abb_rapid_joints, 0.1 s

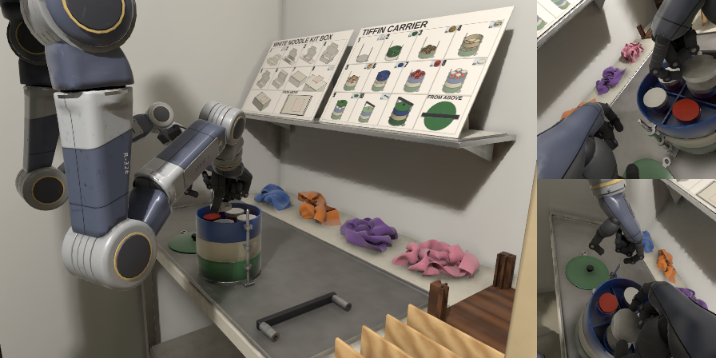R joints -8 5 -19 111 18 -82 -12, 371 16 966, -10 9 -99, 71 71 -1, 27, tips 16 18 107, 17 76 108, 6 45 65, -10 42 57, -22 41 52. L joints -21 -3 29 114 25 -80 -31, 411 168 952, 0 -6 -100, -89 46 -3, 32, tips 16 -15 108, 15 -80 109, 7 -44 74, -10 -41 65, -21 -39 59. Torso joints 704. Base. Camera -9 -741 1240, 54 81 -23, 83 -55 0
T_ROB_R: MoveAbsJ [-7.8,5.1,-19.1,110.6,18.3,-82.0,-12.1], vmax, fine, tool0;
T_ROB_R: g_MoveTo 26.6;
T_ROB_R: Set_thumb [16.0,18.4,106.7];
T_ROB_R: Set_index [16.6,75.5,107.9];
T_ROB_R: Set_middle [6.4,44.6,64.8];
T_ROB_R: Set_ring [-10.4,41.5,57.4];
T_ROB_R: Set_little [-21.6,41.0,52.2];
T_ROB_L: MoveAbsJ [-21.0,-2.8,28.5,114.2,24.6,-80.3,-30.8], vmax, fine, tool0;
T_ROB_L: g_MoveTo 31.9;
T_ROB_L: Set_thumb [16.0,-14.6,107.9];
T_ROB_L: Set_index [15.4,-79.6,109.3];
T_ROB_L: Set_middle [6.6,-43.5,74.2];
T_ROB_L: Set_ring [-9.7,-40.7,65.5];
T_ROB_L: Set_little [-21.3,-38.7,59.5];
Set_torso [704.2];
Set_base [0.0,0.0,0.0];

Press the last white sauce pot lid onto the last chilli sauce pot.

T_ROB_R: MoveAbsJ [-11.7,8.3,-22.1,105.0,17.3,-77.6,-8.5], vmax, fine, tool0;
T_ROB_R: g_MoveTo 11.6;
T_ROB_R: Set_thumb [16.4,21.7,105.5];
T_ROB_R: Set_index [16.8,71.6,106.4];
T_ROB_R: Set_middle [6.4,44.7,64.8];
T_ROB_R: Set_ring [-10.1,41.4,57.4];
T_ROB_R: Set_little [-21.0,40.5,52.7];
T_ROB_L: MoveAbsJ [-18.0,-0.9,31.8,109.1,30.4,-84.0,-45.8], vmax, fine, tool0;
T_ROB_L: Set_thumb [15.9,-14.4,107.9];
T_ROB_L: Set_index [15.2,-79.7,109.4];
T_ROB_L: Set_middle [6.6,-43.5,74.3];
T_ROB_L: Set_little [-21.1,-38.7,59.5];
Set_base [-0.1,0.0,0.0];
